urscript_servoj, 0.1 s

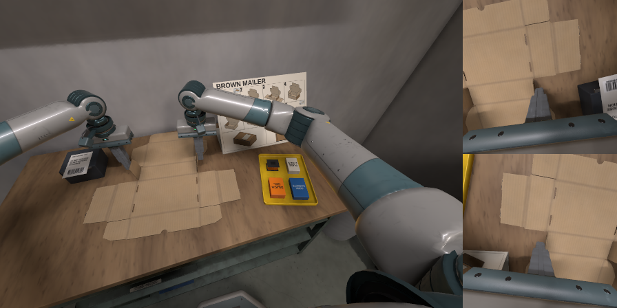R joints 74 15 -74 84 74 -97 69, 650 -20 926, 0 4 -100, 7 100 4, 0. L joints 80 40 -83 88 -96 89 -136, 667 251 926, -1 -4 -100, 7 100 -4, 0. Torso joints 734. Base. Head -14 46. Camera 135 -18 1460, 67 -17 -72, -24 -97 0
servoj([1.2931, 0.2644, -1.2969, 1.4690, 1.2919, -1.7000, 1.2128]) # right
rq_move(255) # right
servoj([1.3938, 0.6950, -1.4514, 1.5437, -1.6788, 1.5476, -2.3680]) # left
rq_move(255) # left
set_torso([0.734])
set_base([0.000, 0.000, 0.0000])
set_head([-0.2430, 0.8026])

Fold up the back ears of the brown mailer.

servoj([1.2382, 0.2397, -1.2634, 1.4509, 1.2719, -1.5943, 1.2022]) # right
servoj([1.3415, 0.6829, -1.4208, 1.5501, -1.6410, 1.4595, -2.3611]) # left
set_base([0.000, 0.000, 0.0005])
set_head([-0.2444, 0.8007])
